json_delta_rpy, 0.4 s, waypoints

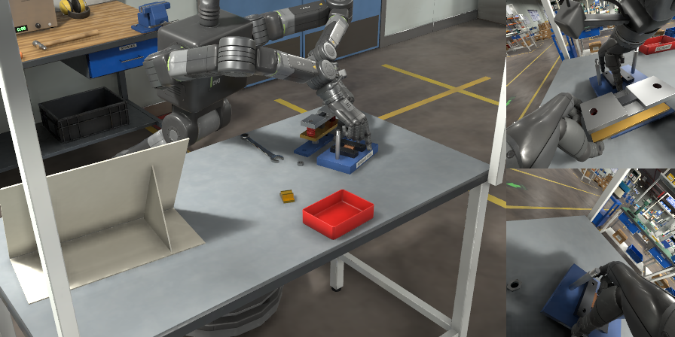R 564 25 42, 0 0 -100, 100 1 0, 67, tips 15 -9 124, 15 102 125, 6 44 74, -10 40 66, -21 39 60. L 439 130 39, 0 -42 -91, -100 0 0, 32, tips 16 -13 124, 14 -76 125, 6 -45 63, -10 -44 56, -22 -42 51. Base. Camera 1408 -1533 909, -54 69 -47, 80 60 -4

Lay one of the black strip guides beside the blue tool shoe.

{"right": {"position": {"x": 0.0, "y": -1.5, "z": 0.7}, "thumb": {"thumb_x": 0.2, "thumb_y": -0.1, "thumb_z": 0.0}, "index": {"index_x": 0.2, "index_y": -0.2, "index_z": -0.2}, "middle": {"middle_x": 0.0, "middle_y": 0.0, "middle_z": 0.1}, "ring": {"ring_x": -0.1, "ring_y": 0.0, "ring_z": -0.2}, "little": {"little_x": 0.3, "little_y": 0.0, "little_z": 0.0}}, "left": {"position": {"x": -0.3, "y": 0.4, "z": 1.5}, "rotation": {"roll": 0.0, "pitch": 0.1, "yaw": 0.0}, "grip": 0.18, "thumb": {"thumb_x": 1.4, "thumb_y": -13.8, "thumb_z": -1.7}, "index": {"index_x": 1.5, "index_y": 11.9, "index_z": -1.9}, "middle": {"middle_x": 0.0, "middle_y": -0.1, "middle_z": 0.0}, "ring": {"ring_x": -0.1, "ring_y": -0.2, "ring_z": -0.1}, "little": {"little_x": 0.4, "little_y": 0.8, "little_z": 0.8}}, "base": {"forward": 0.0, "left": -0.1, "turn_left": 0.0}}
